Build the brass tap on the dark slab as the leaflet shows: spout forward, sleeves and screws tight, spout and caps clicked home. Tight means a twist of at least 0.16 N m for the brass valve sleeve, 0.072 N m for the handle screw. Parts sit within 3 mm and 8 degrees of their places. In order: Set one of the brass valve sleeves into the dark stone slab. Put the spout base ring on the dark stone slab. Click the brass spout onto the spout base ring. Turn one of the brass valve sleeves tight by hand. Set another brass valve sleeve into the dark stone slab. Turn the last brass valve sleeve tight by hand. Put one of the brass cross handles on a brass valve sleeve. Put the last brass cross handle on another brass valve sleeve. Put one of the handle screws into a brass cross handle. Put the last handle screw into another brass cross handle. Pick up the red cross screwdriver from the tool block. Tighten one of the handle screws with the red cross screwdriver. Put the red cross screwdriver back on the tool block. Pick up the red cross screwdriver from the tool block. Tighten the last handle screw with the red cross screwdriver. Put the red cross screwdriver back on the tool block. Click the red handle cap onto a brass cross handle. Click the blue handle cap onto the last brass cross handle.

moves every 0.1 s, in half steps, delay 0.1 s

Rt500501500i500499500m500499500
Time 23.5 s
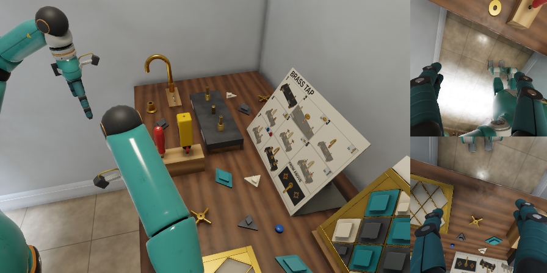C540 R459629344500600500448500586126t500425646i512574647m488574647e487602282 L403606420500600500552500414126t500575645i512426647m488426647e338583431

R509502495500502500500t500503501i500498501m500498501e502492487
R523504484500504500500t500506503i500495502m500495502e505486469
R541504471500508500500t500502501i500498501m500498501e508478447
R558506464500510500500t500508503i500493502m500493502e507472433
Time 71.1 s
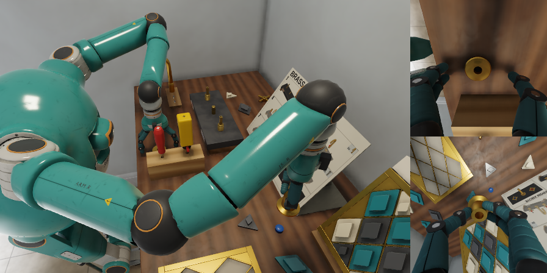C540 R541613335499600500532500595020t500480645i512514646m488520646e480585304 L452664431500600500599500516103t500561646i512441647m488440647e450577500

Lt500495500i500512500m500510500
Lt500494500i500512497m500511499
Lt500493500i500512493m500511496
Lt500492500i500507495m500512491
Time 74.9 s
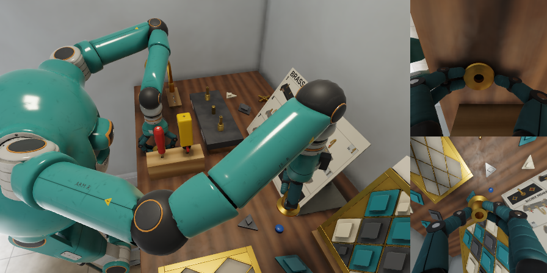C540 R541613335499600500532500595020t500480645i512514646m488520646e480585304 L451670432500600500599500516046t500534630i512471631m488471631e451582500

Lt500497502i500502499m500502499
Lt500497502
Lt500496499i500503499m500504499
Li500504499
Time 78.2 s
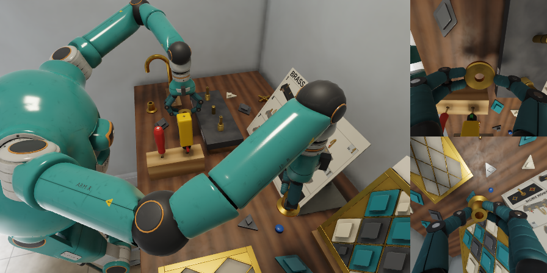C540 R541613335499600500532500595020t500480645i512514646m488520646e480585304 L480639452499600500599501516044t500533631i512472631m488472631e438567511

L550494529
L551494528
L551494528
L550496526
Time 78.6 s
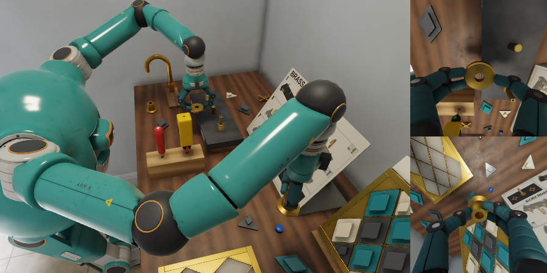C540 R541613335499600500532500595020t500480645i512514646m488520646e480585304 L491638458499600500599501516044t500533631i512472631m488472631e439569511

L547498521
L538498517
L526498513
L513500506
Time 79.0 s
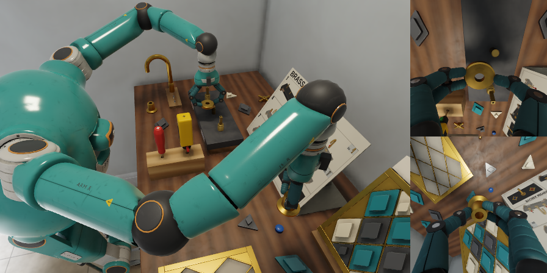C540 R541613335499600500532500595020t500480645i512514646m488520646e480585304 L499638462499600500599501516044t500533631i512472631m488472631e442571509

Le499492498
hold
hold
L504496507
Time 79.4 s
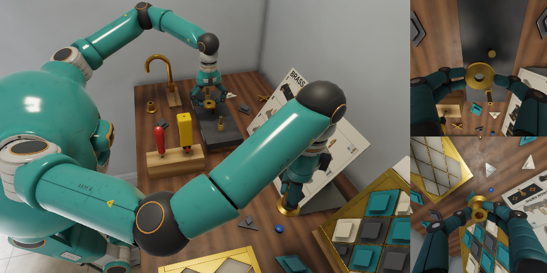C540 R541613335499600500532500595020t500480645i512514646m488520646e481586304 L500638462500600500599500516044t500533631i512472631m488472631e442570508

L506500515
L509504523
L511506526
L513510525
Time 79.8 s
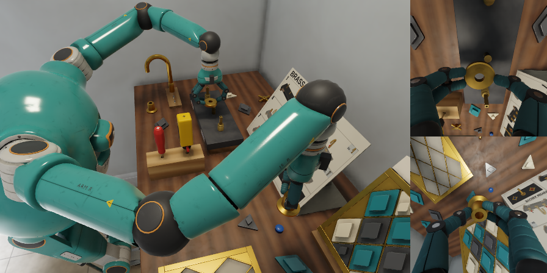C540 R541613335499600500532500595020t500480645i512514646m488520646e481586304 L502639466500600500599500516044t500533631i512472631m488472631e442571509

L510512522
L508516518
L506518515501498497500
L504518507
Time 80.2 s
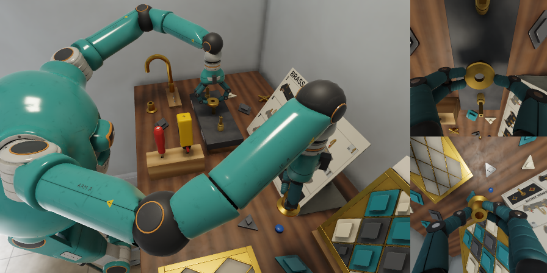C540 R541613335499600500532500595020t500480645i512514646m488520646e481586304 L504642471500600500599500517044t500533631i512472631m488472631e441573510

L502514503
L501508502
hold
hold
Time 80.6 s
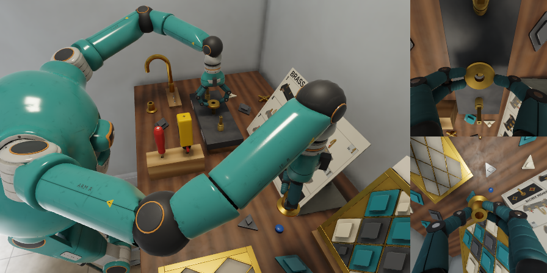C540 R541613335499600500532500595020t500480645i512514646m488520646e481586304 L504644471501600500599499517044t500533631i512472631m488472631e442574510

L500500500
L500504500
L500506500
L500508500
L501508502
L501508502
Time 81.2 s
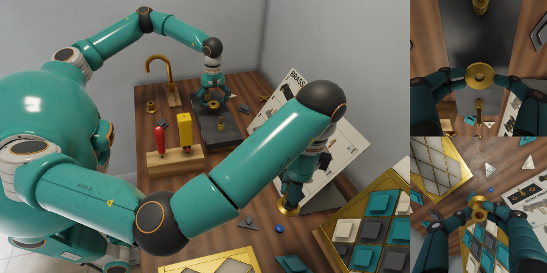C540 R541613335499600500532500595020t500480645i512514646m488520646e481586304 L504646471501600501599499517044t500533631i512472631m488472631e442574510

L500508500
L498510501
L498510501
L500506500
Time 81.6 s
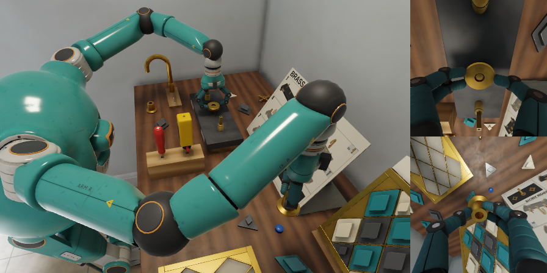C540 R541613335499600500532500595020t500480645i512514646m488520646e481586304 L504648471501600500599499517044t500533631i512472631m488472631e442575511

L500504500
hold
hold
L498502501i500507498
L498504501
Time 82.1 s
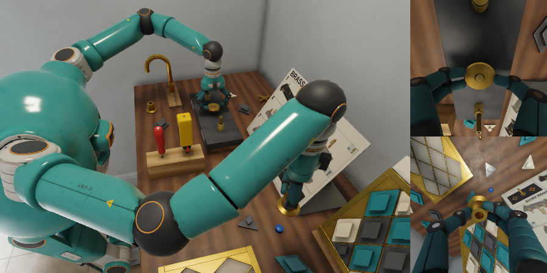C540 R541613335499600500532500595020t500480645i512514646m488520646e481586304 L504648471501600501599499517044t500533631i512472631m488472631e442576510

L499508503
L499512503
L499514503
L499516503
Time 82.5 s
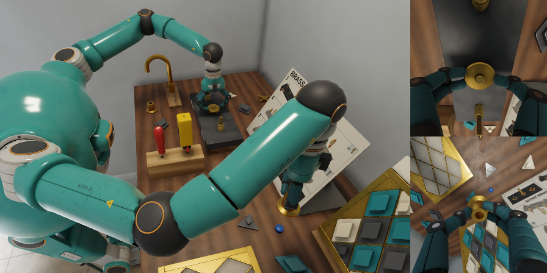C540 R541613335499600500532500595020t500480645i512514646m488520646e481586304 L504650471501600500599499517044t500533631i512472631m488472631e442577511

L499516503
L499514503
L498514501
L500512500
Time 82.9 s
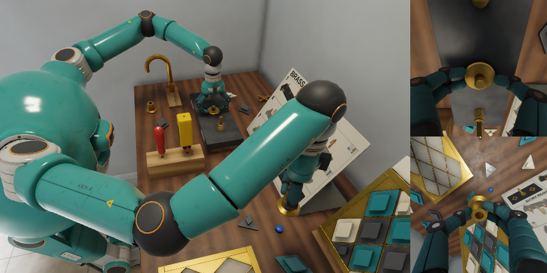C540 R541613335499600500532500595020t500480645i512514646m488520646e481586304 L504653471501600500599499517044t500533631i512472631m488472631e443578511

L500510500
L500508500
L500508500498500501500
hold
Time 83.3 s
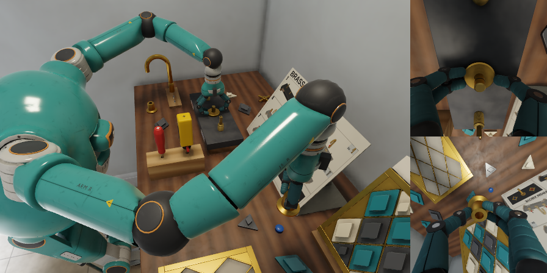C540 R541613335499600500532500595020t500480645i512514646m488520646e481586304 L504655471501600501599499517044t500533630i512472631m488472631e443579510

hold
L499504498t500495498i500504499m500505498
L500502500t500500501i500501500m500501500
L500498500t500502502i500498500m500498500
L500494500t500501501i500499500m500499500
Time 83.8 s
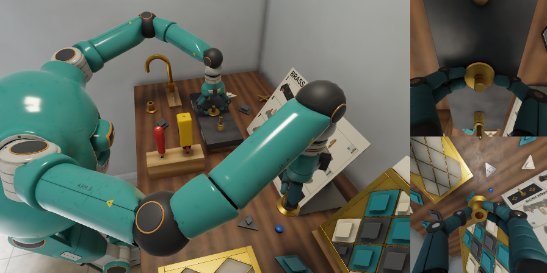C540 R541613335499600500532500595020t500480645i512514646m488520646e481586304 L504655471500600500599500517045t500534631i512472631m488472631e443579510

L501492502t500502503i500498500m500498500
L501490502t500503504i500494504m500494504
L500490500t500507509i500493507m500493507
L498488497t500501503i500495503m500495503
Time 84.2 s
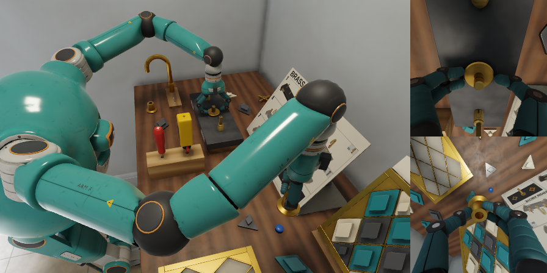C540 R541613335499600500532500595020t500480645i512514646m488520646e481586304 L505653471500600500599500517055t500538636i512466635m488466635e443578511

L498476497500504500500t500504505i500494507m500494507
L499462498500508500500t500502501i500497504m500497504
L500446500500512500500t500504506i500497507m500497507
L498436501500518500500t500501501i500498502m500499502e491466496
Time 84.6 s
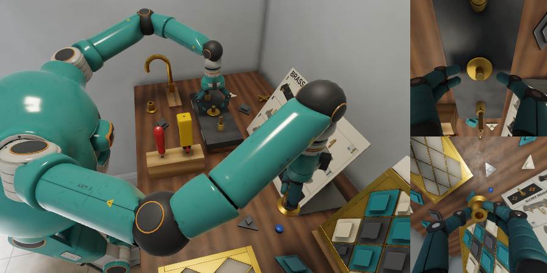C540 R541613335499600500532500595020t500480645i512514646m488520646e481586304 L504645471501600500599499512064t500542641i512461641m488460641e442575511

L497432506501526502500t500505504i500493505m500493505
L498434513500532500500t500500501i500497503m500497503
L495448524501536502500t500509502i500491503m500491503
L497448530500536500500
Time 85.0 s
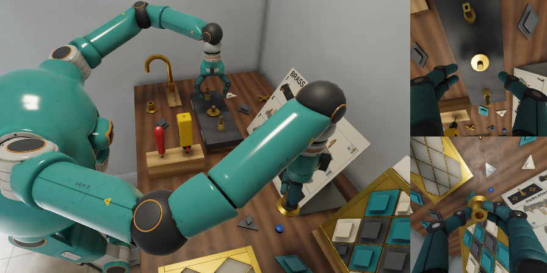C540 R541613335499600500532500595020t500480645i512514646m488520646e480585304 L504631474500600500599500489074t500546644i512455646m488455646e439569511

L496462525500530500500t500509501i500492501m500492501
L495474519500522500500
hold
Li500499500m500499500
